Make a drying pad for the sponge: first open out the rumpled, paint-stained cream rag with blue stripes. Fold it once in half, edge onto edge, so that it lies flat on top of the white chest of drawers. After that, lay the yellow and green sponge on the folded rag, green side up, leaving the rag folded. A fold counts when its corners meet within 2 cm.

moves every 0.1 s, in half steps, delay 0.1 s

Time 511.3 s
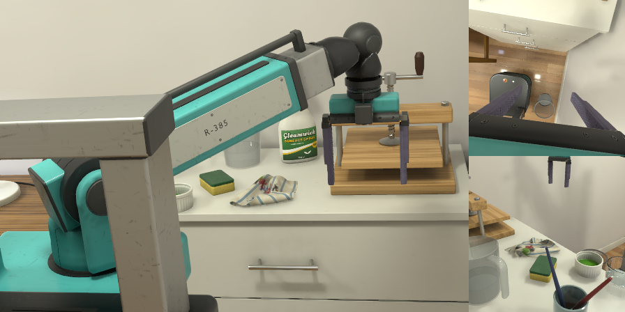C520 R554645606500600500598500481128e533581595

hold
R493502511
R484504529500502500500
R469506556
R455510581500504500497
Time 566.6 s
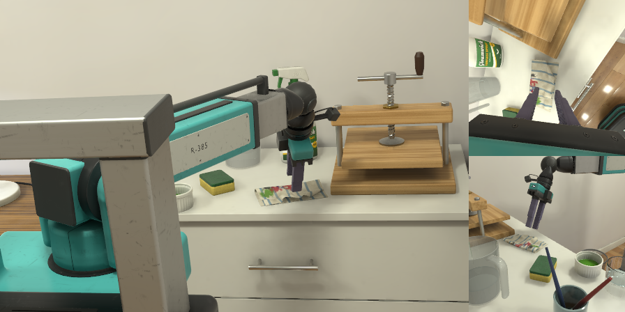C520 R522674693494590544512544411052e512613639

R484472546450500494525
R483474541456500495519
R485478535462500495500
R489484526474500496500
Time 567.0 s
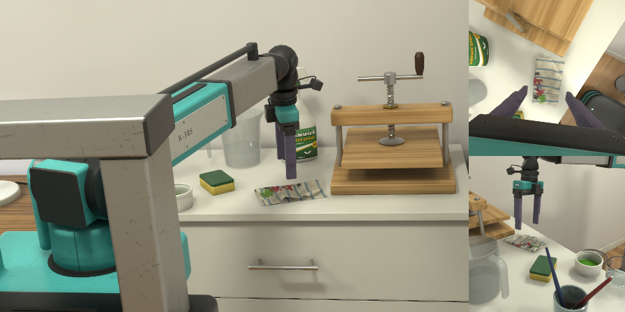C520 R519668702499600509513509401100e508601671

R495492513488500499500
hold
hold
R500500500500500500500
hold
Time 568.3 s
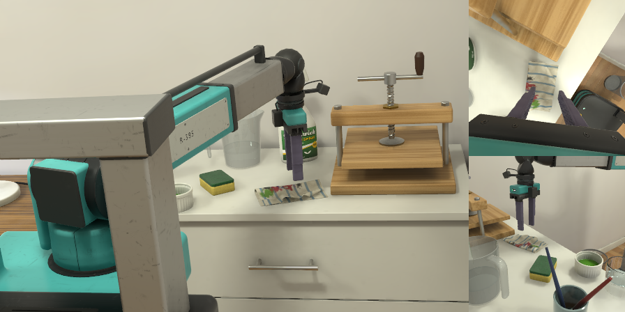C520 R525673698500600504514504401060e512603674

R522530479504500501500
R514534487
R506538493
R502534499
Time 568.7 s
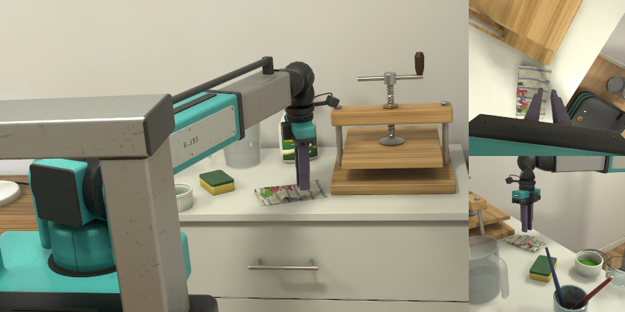C520 R528679694499600507513507401022e515609668

R500528500
R500522500
R500518500500500500495
R500510502
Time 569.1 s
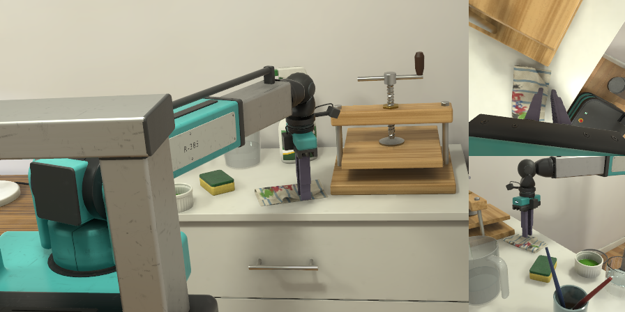C520 R529686694499600506513506401021e516615668

R499504504500500500490
R499500506
R499500506500500500487
R499500506
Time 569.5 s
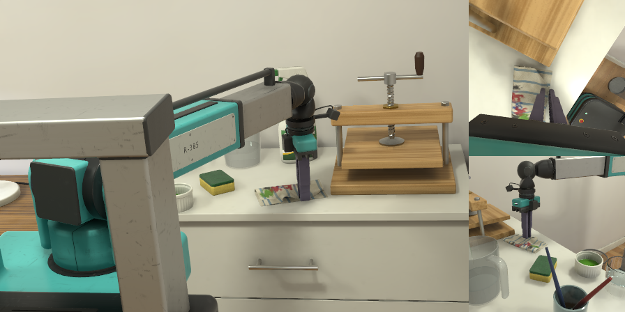C520 R528687695499600506513506401011e516616669

R500500506500500500495
R500500506
R501504504
R499502504
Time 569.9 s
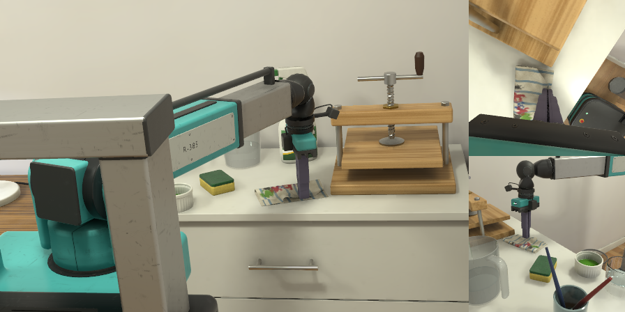C520 R528687696499600506513506401002e515616670

hold
hold
hold
R499492504504500491500
R498480508509498482500
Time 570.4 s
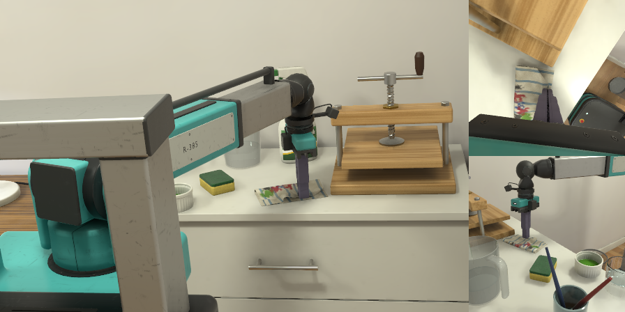C520 R528687696499600506513506401002e515616671

R498472510510498478500
R498470510510500476500
R498472510510500476500
R498474510509498480500
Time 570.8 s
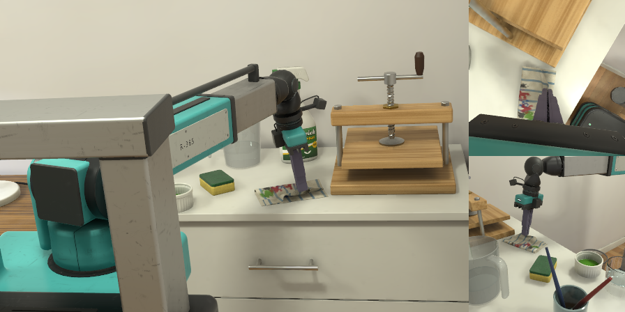C520 R528682698514598513515511402002e505612667

R499484506507498487500
hold
R500500500
hold
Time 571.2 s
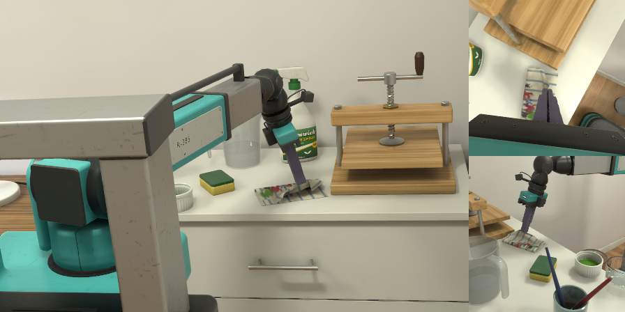C520 R527678699524595518518514403002e499611665

hold
R500502500502500500500
R503508497514496503500
R506514491528492505500
R507518487536490505500
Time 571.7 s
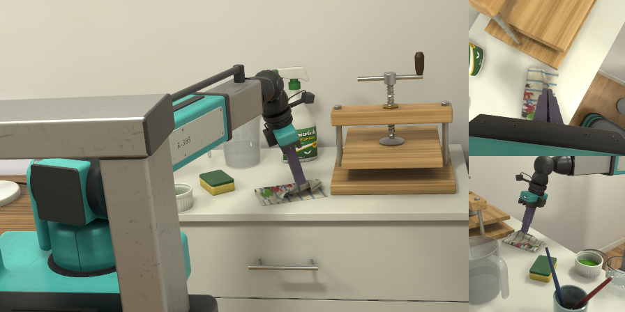C520 R527679699523595522518518403002e500612662

R507516489534492504500
R503508495522494503500
R502502499508498500500
hold
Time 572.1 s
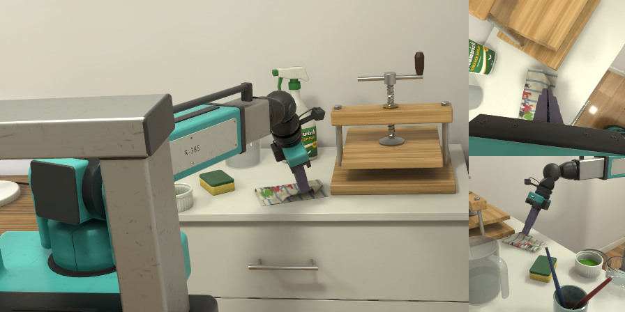C520 R529682697518588543523539411002e503618646

hold
hold
R497498503486500499500
R497494505470500497500
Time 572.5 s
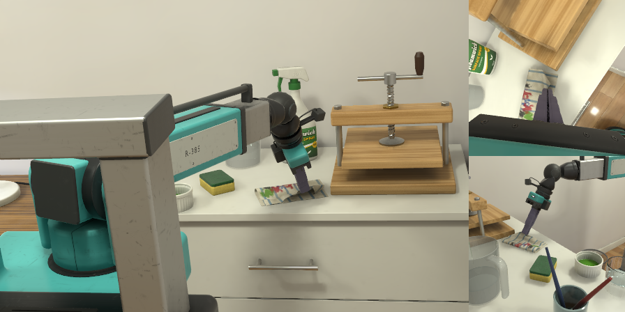C520 R529682697518588544523539411002e502618646

R496492507462500496500
R499494506462500496500
R499494506462500495500
R496494507462502495500
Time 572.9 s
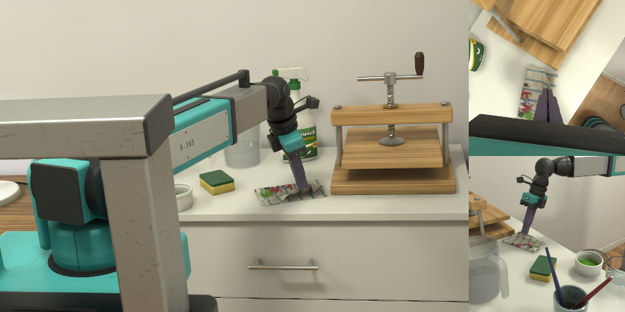C520 R528681698521596521524516404002e502613662

R496494507460502496500
R497494505460500496500
R499494506460500496500
R499494506462500496500
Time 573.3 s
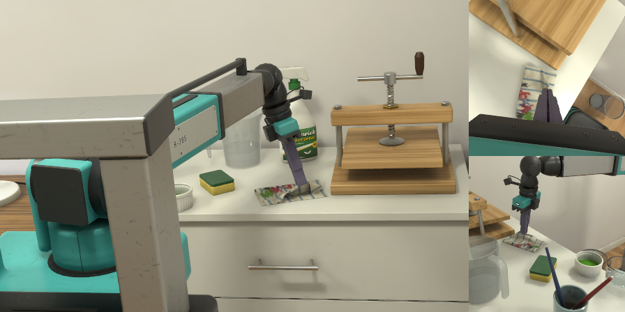C520 R528679700524597493523487404002e500611682

R498494508464496497500
R498494508465488499500
R498496508468482502500
R500498508472476503500
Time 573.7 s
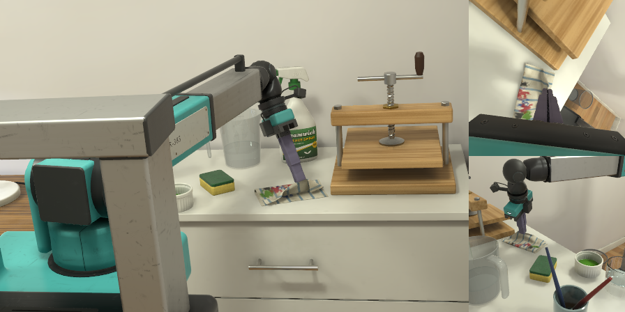C520 R527678701527591468526461412002e499614700

R500506502479474503500
R500514494485476502500
R499520487491480502500
R499522487498484501500
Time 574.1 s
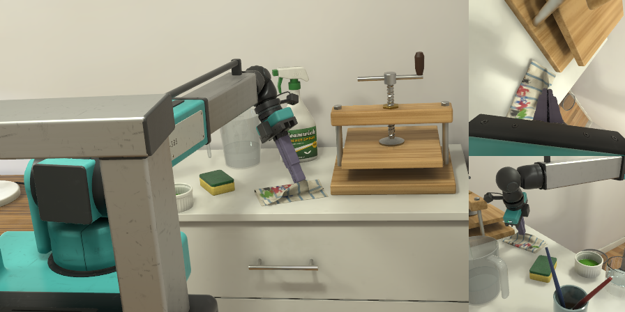C520 R527679701532585459542448425002e496618707

R500514492500490500500
hold
R500500500
hold
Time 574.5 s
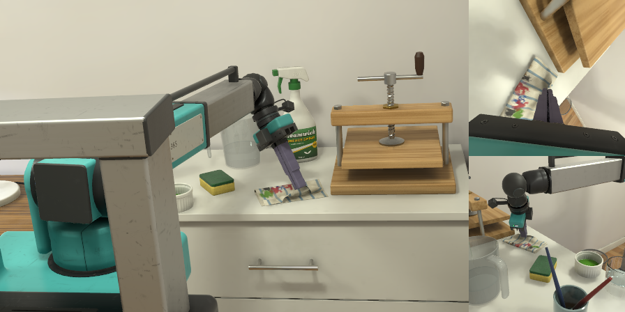C520 R527682699535585460548447430002e494621704

hold
R496500507514498493500
R493502513529498485500
R490502514534496480500
R492504515535496482500
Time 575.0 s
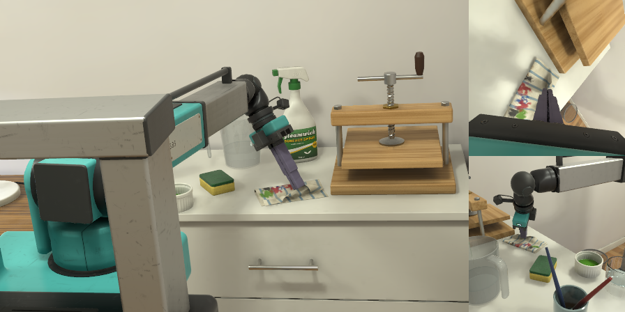C520 R526683701541587472545454423002e490620699

R494506515535496482500
R492504515535496482500
R490504516535496482500
R492504515534496482500
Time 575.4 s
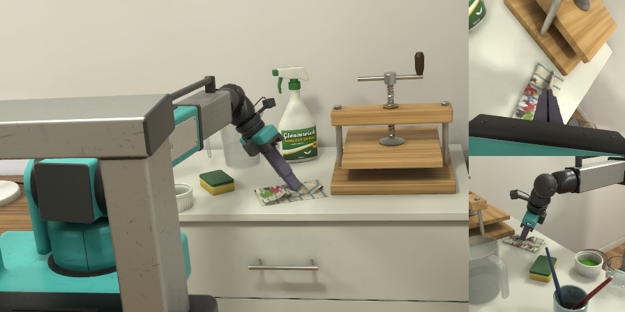C520 R524683704553585496542469415002e480622685

R496502507519498488500
hold
R500500502502500500500
hold
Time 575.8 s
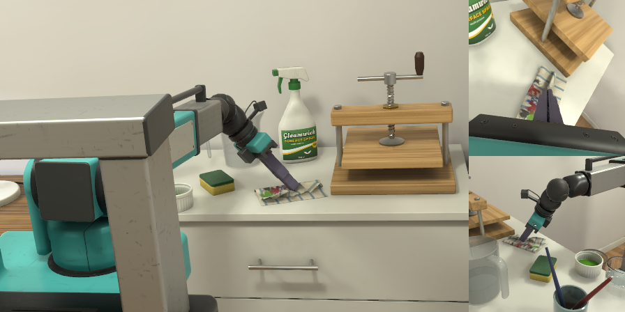C520 R523684706559580506541477412002e475625678

hold
hold
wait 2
R502500499498500500500
R504500491490506499500
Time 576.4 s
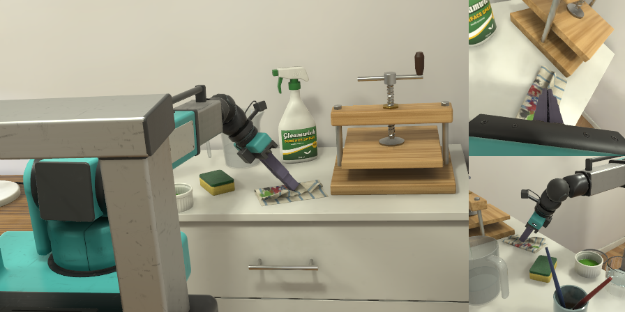C520 R523684706559581507541477412002e475625677

R506500483479510501500
R505500481475514500500
R505500481473514499500
R505500479473514499500
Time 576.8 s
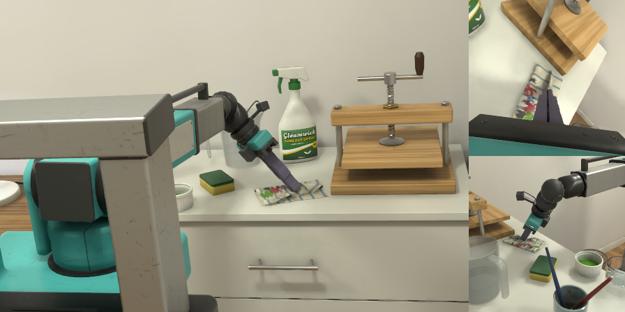C520 R525684703559581493536467413002e476625684

R507500479473514499500
R505500479473514499500
R505500481475512500500
R503500488485508500500
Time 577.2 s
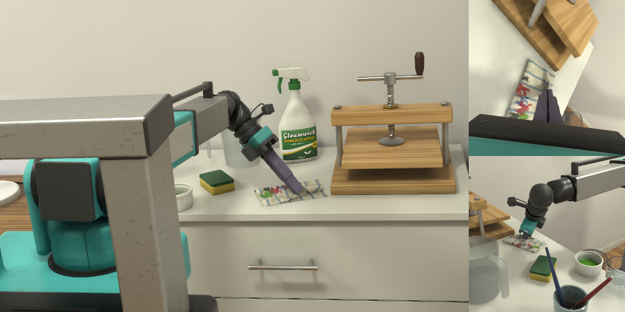C520 R526684698557577472527450418002e479627694

R501500496494504500500
hold
R500500500
hold
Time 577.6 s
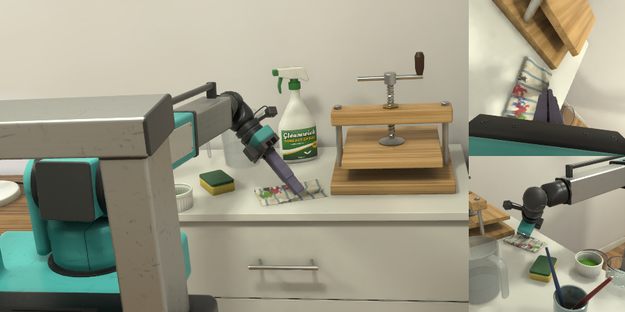C520 R526684697556575464524444421002e480629698

hold
R499502498502514507500
R497502495505528514500
R497502497504534517500
R497500497503534519500
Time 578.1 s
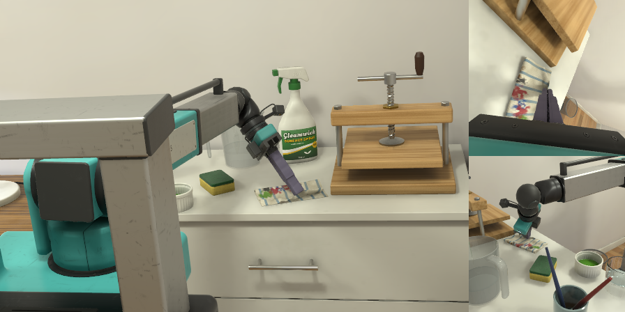C520 R526684696546579459517447417002e484627700

R495500497503534519500
R495502495506534518500
R495502495506534518500
R495502495504536517500
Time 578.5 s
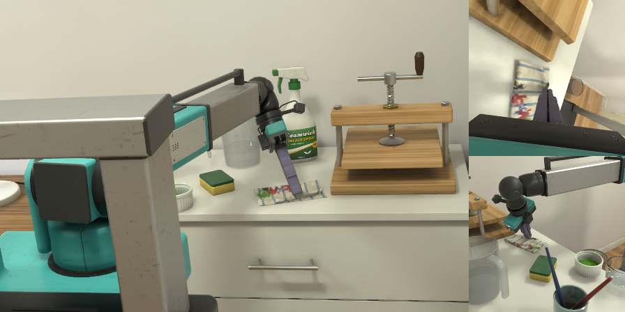C520 R525685695524585453502451413002e497623705

R495502497504536517500
R497502495504534517500
R495500495506534518500
R497500495504532517500
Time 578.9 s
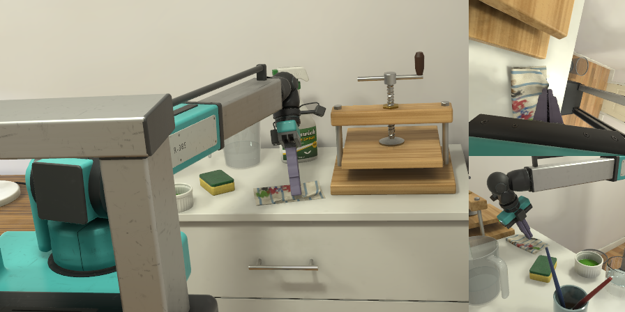C520 R524685694500588453486453413002e511622706

R497500497501520511500
hold
hold
hold
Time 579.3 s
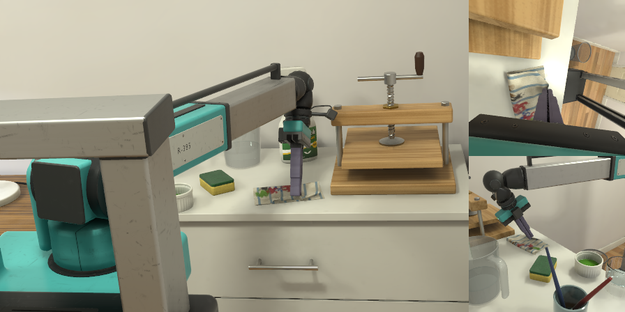C520 R523685694488588454478453414002e520622704

hold
R500500500515496498500
R500502498528490495500
R501502496535488492500
R500502498535490492500
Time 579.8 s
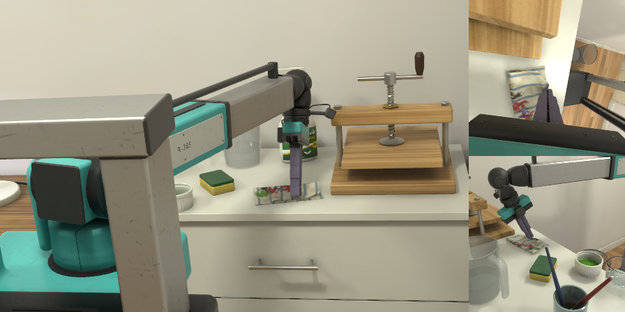C520 R523685694490591460480459411002e517619698

R500502498534490494500
R500502498533490494500
R500500500519494497500
hold
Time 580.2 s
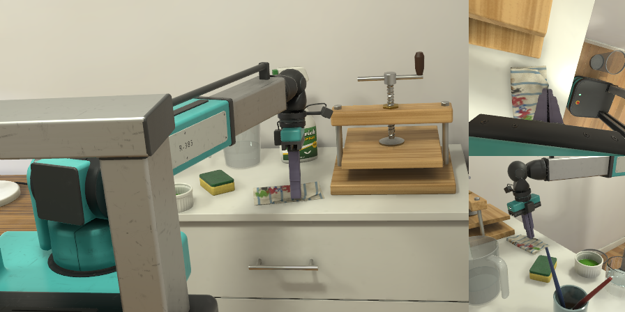C520 R523686693498599487487487402002e512615681

R500500502500500500500
R500500500
hold
R500500500500500500512
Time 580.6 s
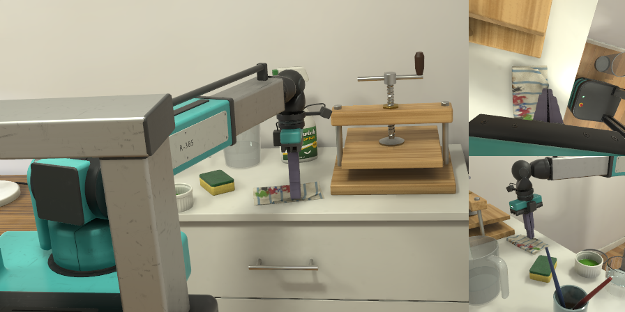C520 R523686693499599490488489401002e512615679

hold
hold
hold
hold
hold
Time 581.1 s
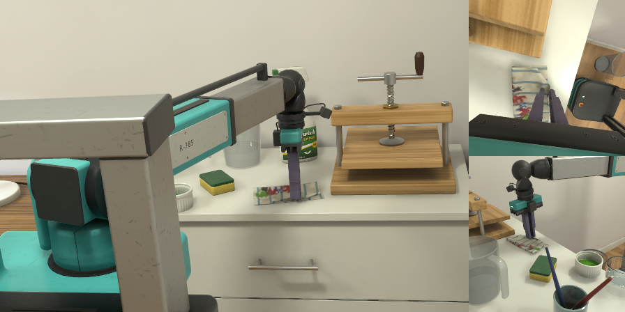C520 R523686693499599490488489401014e512615679

R500482502
R499464504502500500515
R493452513
R484446523504500499540
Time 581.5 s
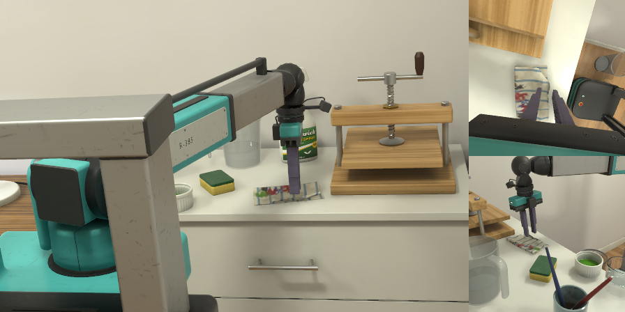C520 R523682694499600490488490401029e512612679

R472444538509500498540
R462448544513500499540
R467460539513500499531
R476474529509500498500
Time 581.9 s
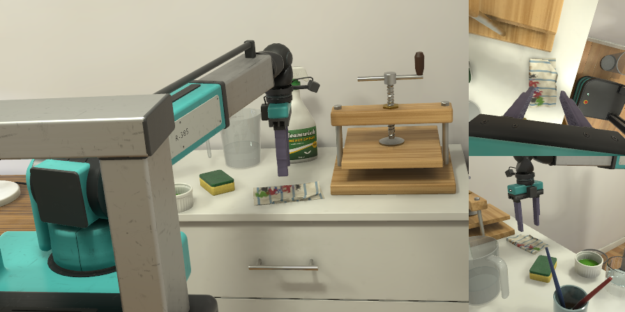C520 R517669702499600497488497401069e506602681

R487486517
R497496505502500500500
hold
hold
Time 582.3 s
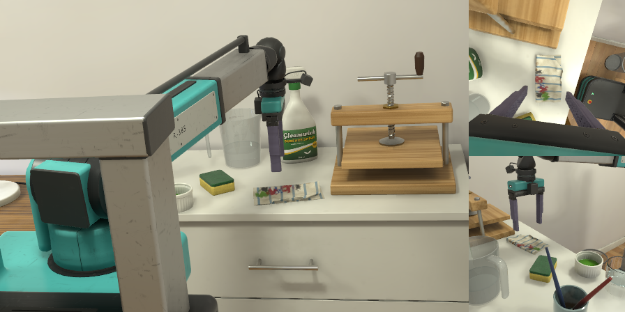C520 R514667705500600500488500401100e503598682

hold
R514506495502484500460
R528512488502466500460
R535516484502458500460
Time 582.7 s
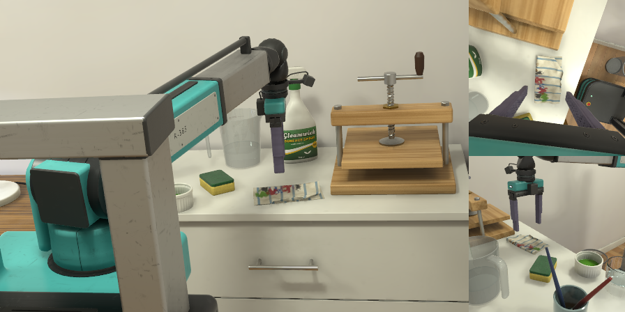C520 R516668704500600501496501400100e504599682

R535516484502454500500
R537516485504454501460
R539516485504454501463
R537518485502448500500
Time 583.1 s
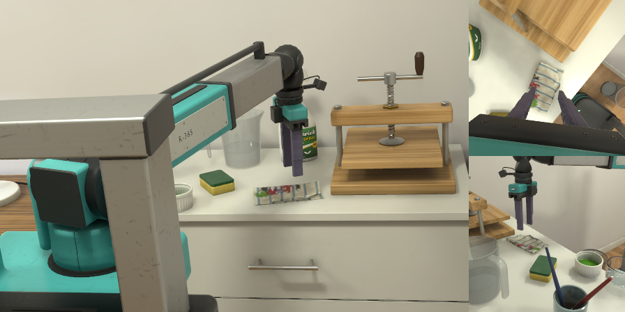C520 R524671701498600503529503404060e512602677

R535522484502444499500
R531526485504456499500
R528530488502472500500
R518536492500486500500
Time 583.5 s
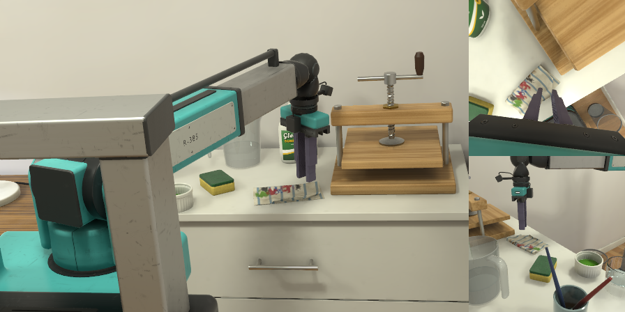C520 R531676697497600505560506420024e519606674

R509540498
R502536499
R500528498500500500500
R500522500
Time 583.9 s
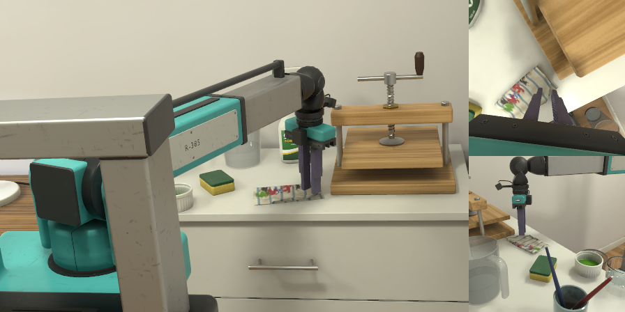C520 R533684697497600504563505423024e521613673

R500516500
R500510500
hold
hold
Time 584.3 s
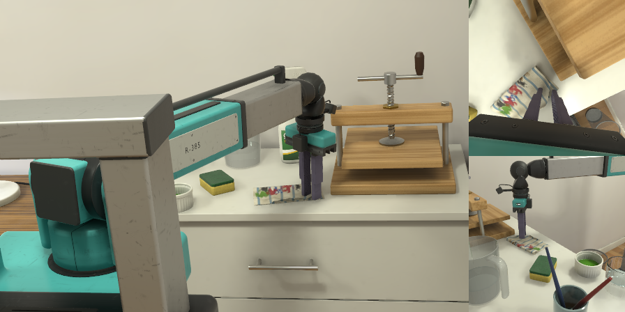C520 R533687697497600504563506423024e521616673

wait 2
R500498500500500500490
R500500500500500500490
R500500500500500500490
R500500500500500500491
R500500500500500500493
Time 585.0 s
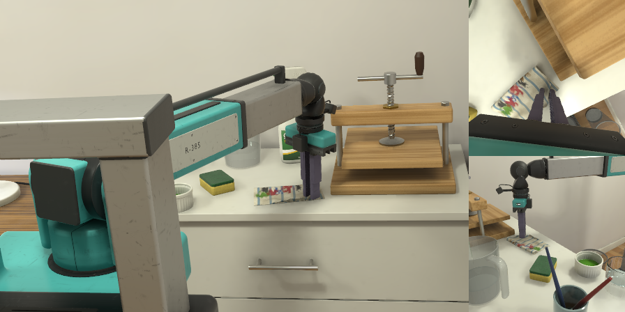C520 R533687697497600504563506423014e521616673

R500500500500500500493
hold
R500500500500500500495
hold
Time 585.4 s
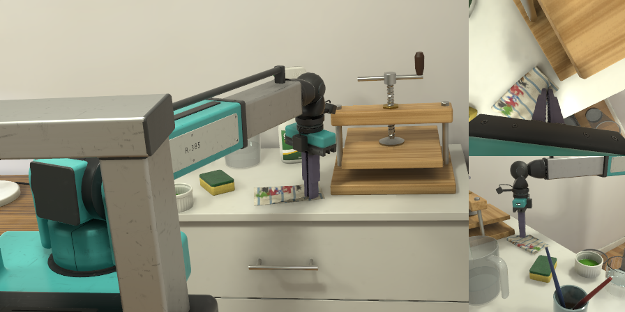C520 R533687697497600504563506423002e521616673

hold
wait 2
R499492504491500494500
R496484507483500485500
R494480509480500482500
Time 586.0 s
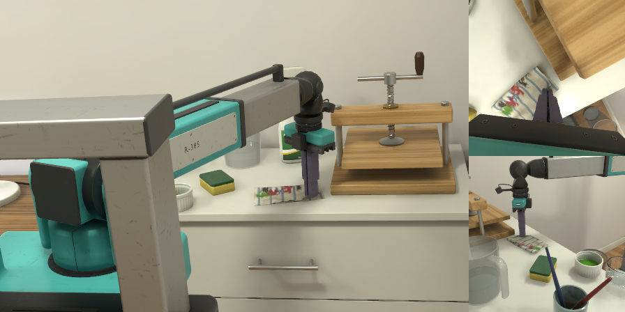C520 R533686697500600500563501423002e521616674

R494480507481500485500
R497488505488500491500
hold
hold
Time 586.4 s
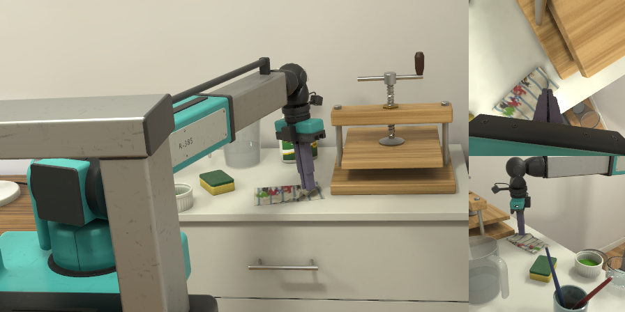C520 R532683698509599490563486423002e514613684

hold
hold
R495498505490500491500
R491496510479500484500
R488496515476500480500
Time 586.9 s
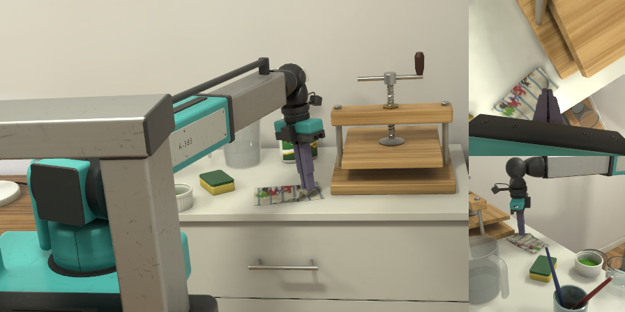C520 R532683698511599487563483424002e512613686

R488498515474500479500
R488498514476500480500
R490498514476500480500
R488500514478500482500
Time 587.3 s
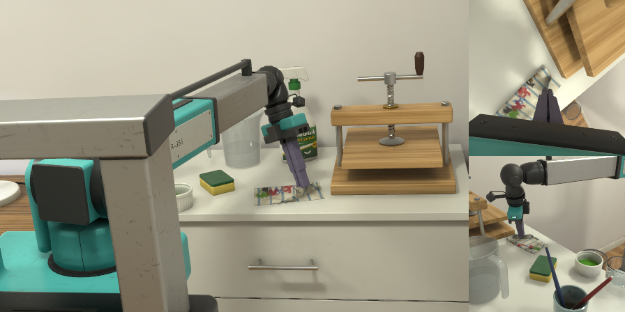C520 R529682702525592470558461429002e501617700

R488504514479500484500
R488506514481500485500
R490506514483500485500
hold
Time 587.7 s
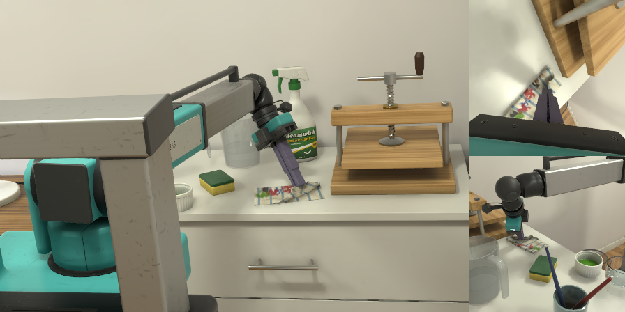C520 R527683704535584458553445435002e493623712

R498502501
R498500500500500500500
hold
hold
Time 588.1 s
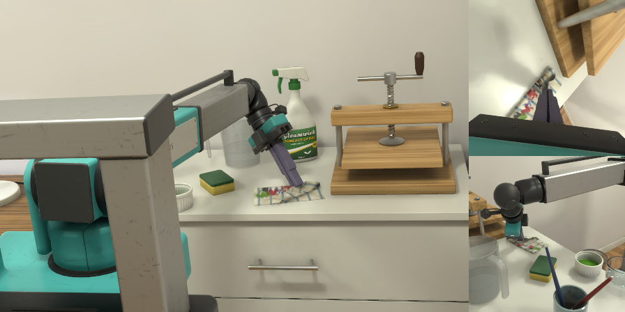C520 R526683706539579453550439439002e490626715

hold
R500500500500500500511
hold
hold
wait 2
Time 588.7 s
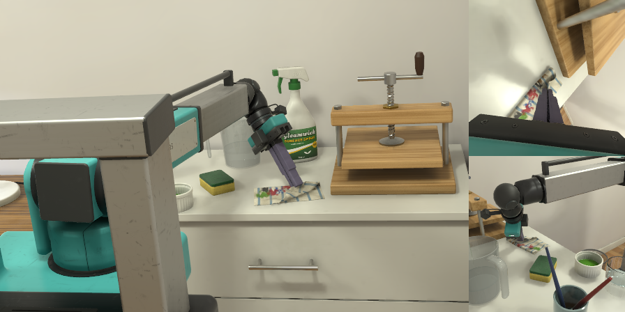C520 R526684706539579453550439439007e490626715

hold
hold
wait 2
R496488507
R491476512501500502503
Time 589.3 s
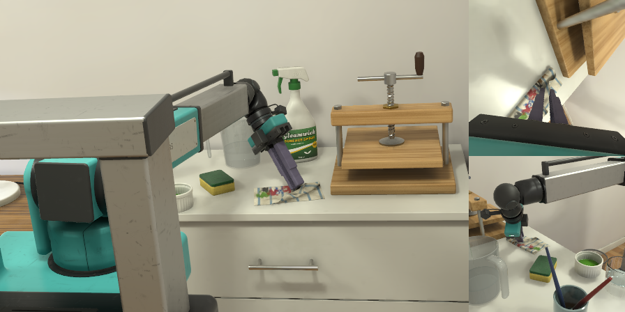C520 R526684706539579453550439439013e490626715

R491470512507500506500
R498472508514500512507
R508478500526500521500
R514486493538500530506
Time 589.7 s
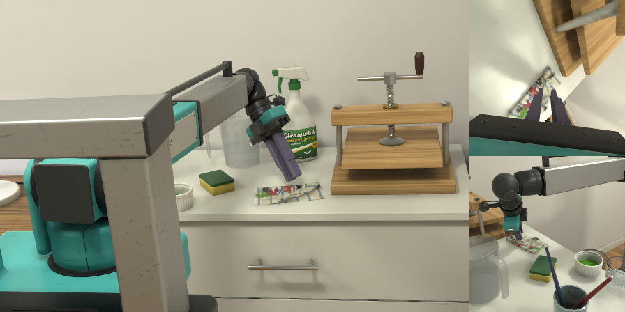C520 R524678708536583457553444436020e491619714

R517486488543500536500
R519486488543500536504
R519488490541500533500
R517490492536500528500
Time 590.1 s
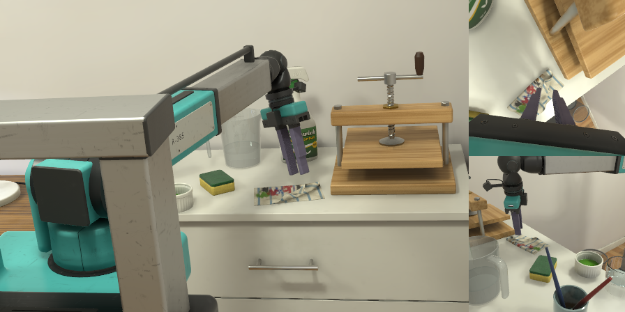C520 R528675706513598484562479425030e507607695

R510492494521500516500
R502496499507500506500
hold
hold
